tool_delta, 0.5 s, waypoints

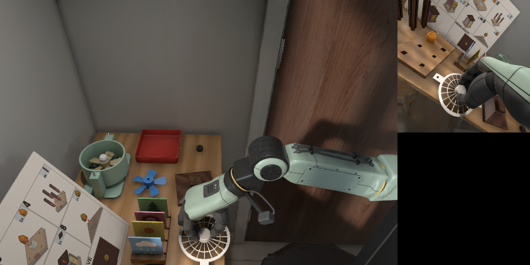R 12 643 382, 0 100 -1, -100 0 0, 23, tips 20 33 149, 31 76 151, 8 76 149, -14 51 70. Base. Camera 1426, 0 65 76, 100 0 0

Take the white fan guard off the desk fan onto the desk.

R500501504500500500485t501506499i499495499m500498499r500500500 B500500500
